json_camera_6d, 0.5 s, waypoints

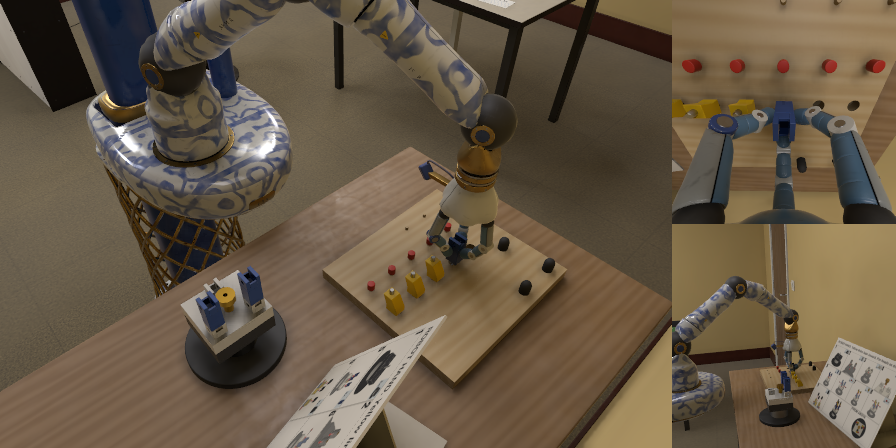R 209 40 861, 1 71 71, 98 -16 14, 17, tips 0 -19 146, 15 10 145, -12 6 144. Base. Camera 704, -2 -71 -71
{"arm": {"position": [0.209, 0.040, 0.861], "rotation": [-0.213, -0.688, 0.694, 0.977, -0.159, 0.141], "gripper": 0.017, "thumb": [0.000, -0.019, 0.146], "index": [0.015, 0.010, 0.145], "middle": [-0.012, 0.006, 0.144]}, "base": [0.000, 0.000, 0.000]}

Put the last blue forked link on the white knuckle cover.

{"arm": {"position": [0.209, 0.024, 0.844], "rotation": [-0.208, -0.689, 0.694, 0.978, -0.160, 0.134], "gripper": 0.002, "thumb": [0.000, -0.005, 0.139], "index": [0.001, -0.004, 0.135], "middle": [-0.001, 0.002, 0.138]}, "base": [0.000, 0.000, 0.000]}
